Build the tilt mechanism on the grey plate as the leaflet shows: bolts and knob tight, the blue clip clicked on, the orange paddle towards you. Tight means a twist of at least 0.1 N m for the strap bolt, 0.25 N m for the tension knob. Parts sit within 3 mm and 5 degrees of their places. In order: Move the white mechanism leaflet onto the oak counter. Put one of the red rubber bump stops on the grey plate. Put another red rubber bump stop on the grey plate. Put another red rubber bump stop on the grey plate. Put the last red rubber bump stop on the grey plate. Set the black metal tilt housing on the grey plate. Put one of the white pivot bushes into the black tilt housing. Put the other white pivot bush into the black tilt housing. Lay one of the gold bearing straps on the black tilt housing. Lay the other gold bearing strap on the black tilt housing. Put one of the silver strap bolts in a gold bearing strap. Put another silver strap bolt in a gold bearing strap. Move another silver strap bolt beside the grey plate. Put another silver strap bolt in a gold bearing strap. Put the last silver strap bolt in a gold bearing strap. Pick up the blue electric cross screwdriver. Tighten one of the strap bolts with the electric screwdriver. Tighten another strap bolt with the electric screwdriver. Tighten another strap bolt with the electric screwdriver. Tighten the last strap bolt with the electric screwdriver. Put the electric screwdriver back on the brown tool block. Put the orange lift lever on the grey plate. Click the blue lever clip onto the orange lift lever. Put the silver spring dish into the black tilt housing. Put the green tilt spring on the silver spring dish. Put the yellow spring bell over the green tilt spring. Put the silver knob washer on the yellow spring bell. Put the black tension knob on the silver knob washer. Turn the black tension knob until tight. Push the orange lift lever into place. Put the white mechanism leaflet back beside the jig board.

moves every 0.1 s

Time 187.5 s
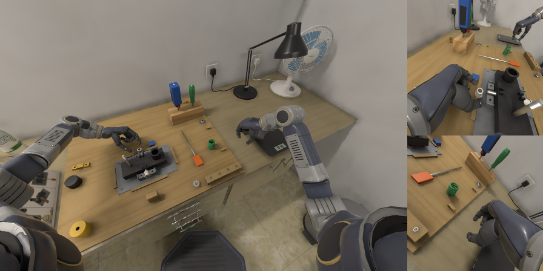C550 R547631356499600499433500574020t515523625i515571626m506543574r490540566l479539559e590617276 L422637349559571460444500417023t515480624i515427626m507456575r490460566l479461559e386582276 E498550

hold
hold
hold
L506505499
L510511500
L510513498
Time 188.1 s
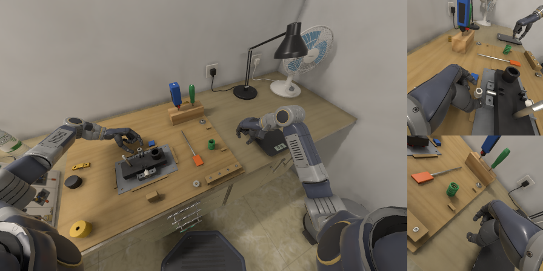C550 R547631356499600499433500574020t515523625i515571626m506543574r490540566l479539559e590617276 L424639349559571460444500417023t515480624i515427626m507456575r490460566l479461559e387584276 E498550

L507512497
L504507497
hold
hold
Lt501496500i500505500
Lt501495500i500506500
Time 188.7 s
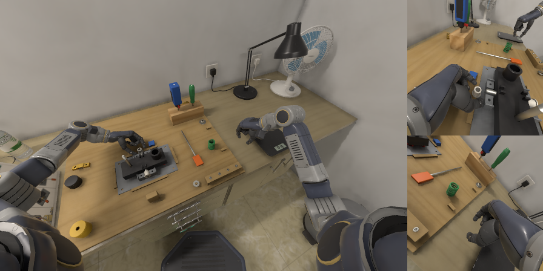C550 R547631356499600499433500574020t515523625i515571626m506543574r490540566l479539559e590617276 L425643349559571460444500417022t515479624i515428626m507456575r490460566l479461559e388586276 E498550

Li500506500
Lt500496500i500506500
Lt500497500i500506500
Lt499497500i500506500
Lt500496500i501506500
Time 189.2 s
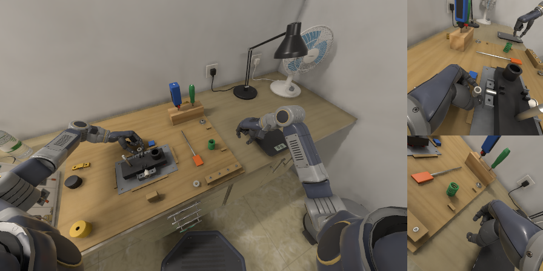C550 R547631356499600499433500574020t515523625i515571626m506543574r490540566l479539559e590617276 L425643349559571460444500417010t515473624i515438626m507456575r490460566l479461559e388586276 E498550

Lt500496500i501506500
Lt500496500i501507500
Lt500497499i500505498m500500499
Lt501492498i501509496m500500497r500500498l500500498
Lt501491497r500500497
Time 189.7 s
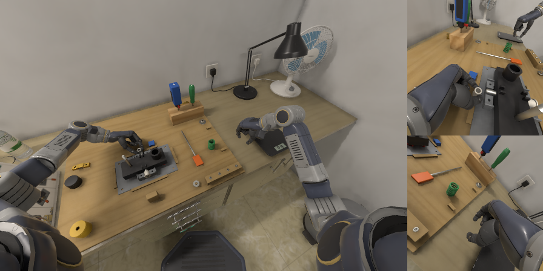C550 R547631356499600499433500574020t515523625i515571626m506543574r490540566l479539559e590617276 L425643349559571460444500417007t515471624i516442626m507456574r490460565l479461559e388586276 E498550

Lt501489497i501509497m500500497l501500497
Lm500500497r500500497e500496503
L501498499t501491498m500500497r500500497l501499498
L500495499i502510497m500500497l500500498
L500494499m500500497r500500497l500500498
